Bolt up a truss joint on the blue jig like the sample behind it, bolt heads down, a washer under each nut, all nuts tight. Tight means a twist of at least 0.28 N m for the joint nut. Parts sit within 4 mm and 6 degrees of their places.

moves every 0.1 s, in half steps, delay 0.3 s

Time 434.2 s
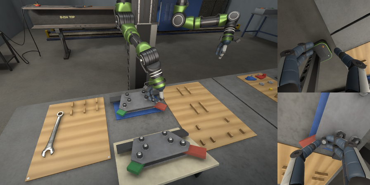C539 R526620383498600503429496571013t500483645i512516647m488512645e481542471 L652593478500600501469501405055t500537646i512465646m488464646e577545525

R503496500500358497500t500496500i500503500m500506501
R502498501501356498500t500499500m500505501
R500498503502356497500
R499496502502358497500
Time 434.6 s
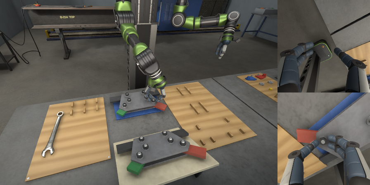C539 R526619384495600501402495517023t500478645i512520646m488517645e482540465 L651592478500600501469501405055t500537646i512465646m488464646e577545525

R499496502504358498500
R499496504503358500500
R499496504502356501500
R499496504502356501500
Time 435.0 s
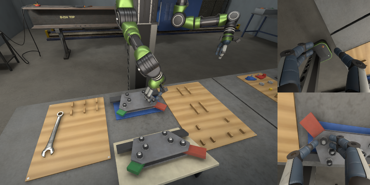C539 R526619383496600497418495443027t500477645i512522647m488522646e486534452 L651592478500600501469501405055t500537646i512465646m488464646e577545525

R498496503502356501500
R498496503502356501500
R498496503502356501500
R498496503502358501500
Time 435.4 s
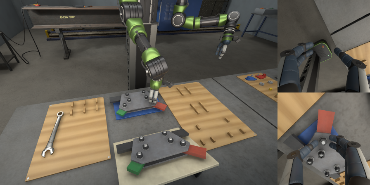C539 R526619383499600495482495402027t500477645i512522647m488522646e493527441 L651592478500600501469501405055t500537646i512465646m488464646e577545525

R496498505500358503500
R496498505500358503500
R496498505500356503500
R496498502499356502500
